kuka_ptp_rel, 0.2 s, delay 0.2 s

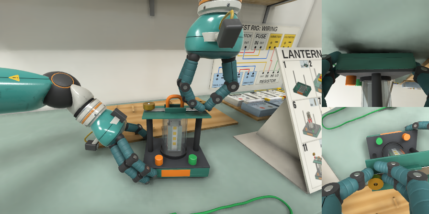R joints 106 65 -96 116 102 -71 -2, 400 -171 981, 1 1 -100, 35 94 2, 6, tips 0 -11 143, 12 6 143, -12 17 146. L joints 69 33 -72 78 -66 53 24, 436 -63 845, -21 -69 -69, 96 -27 -2, 104, tips 0 62 145, 12 -59 147, -12 -58 147. Torso joints 487. Base. Head -16 24. Camera 195 -25 1079, 88 -25 -40, -27 -96 0

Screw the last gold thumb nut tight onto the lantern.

R: PTP_REL {A1 1.58, A2 0.01, A3 -1.87, A4 0.74, A5 0.28, A6 1.25, A7 26.05}
R: GRIP(10.0)
R: SET_middle({middle_x 0.0, middle_y 1.1, middle_z 0.7})
L: PTP_REL {A1 -0.06, A2 0.29, A3 -0.02, A4 0.56, A5 -0.15, A6 -0.19, A7 0.24}
L: GRIP(88.8)
